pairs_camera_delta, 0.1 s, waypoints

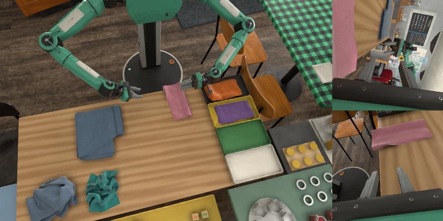R -163 -105 1361, 77 7 63, 24 89 -39, 40. L 94 -145 1349, -94 33 -1, -12 -36 -92, 50. Base. Camera 1293, 3 -41 -91

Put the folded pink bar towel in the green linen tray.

R: position x=-1 y=+0 z=+0 rotation rx=+0.3 ry=-0.1 rz=+0.7 | L: position x=-4 y=-2 z=+6 rotation rx=-2.8 ry=-7.7 rz=+1.7 | base forward=-1 left=+0 turn_left=+0.0
